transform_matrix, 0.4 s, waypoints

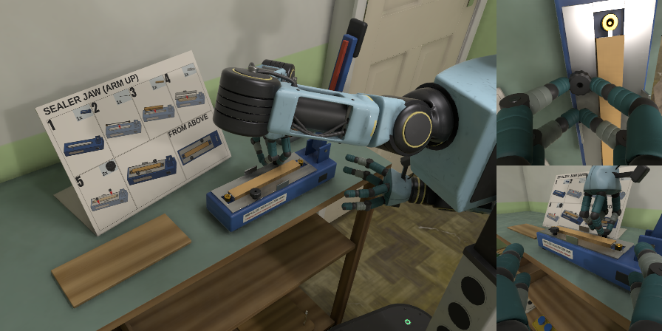R 205 196 93, 56 83 -2, 83 -56 1, 112, tips 19 -66 131, 19 66 131, -19 66 131, -19 -66 131. L 358 327 85, 0 0 -100, -99 -14 0, 18, tips 19 18 131, 19 -17 131, -19 -6 127, -19 6 127. Base. Camera -430 750 757, 71 -33 -62, -39 -92 4
right matrix: 0.004 0.831 0.557 0.205 0.016 -0.557 0.830 0.196 1.000 0.006 -0.015 0.093; gripper: 0.112; thumb: 0.019 -0.066 0.131; index: 0.019 0.066 0.131; middle: -0.019 0.066 0.131; ring: -0.019 -0.066 0.131
left matrix: 0.135 -0.991 -0.003 0.358 -0.991 -0.135 0.003 0.327 -0.003 0.002 -1.000 0.085; gripper: 0.018; thumb: 0.019 0.018 0.131; index: 0.019 -0.017 0.131; middle: -0.019 -0.006 0.127; ring: -0.019 0.006 0.127
base: 0.000 0.000 0.000

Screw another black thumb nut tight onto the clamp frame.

right matrix: 0.002 0.831 0.557 0.206 0.016 -0.557 0.831 0.196 1.000 0.007 -0.015 0.092
left matrix: 0.133 -0.991 -0.004 0.359 -0.991 -0.133 0.003 0.327 -0.003 0.003 -1.000 0.086; gripper: 0.023; thumb: 0.019 0.021 0.131; index: 0.019 -0.021 0.131; middle: -0.019 -0.009 0.127; ring: -0.019 0.009 0.127
